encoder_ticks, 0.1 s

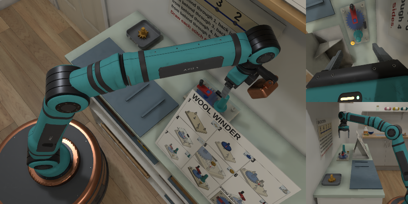R joints 8 19 62 0 98 57, 835 -103 230, 0 0 -100, 90 43 0, 90. Base. Camera 410 -445 1001, 16 41 -90, 96 -28 4
2135,2269,2757,2048,3164,2694,90,0,0,2048

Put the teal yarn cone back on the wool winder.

done
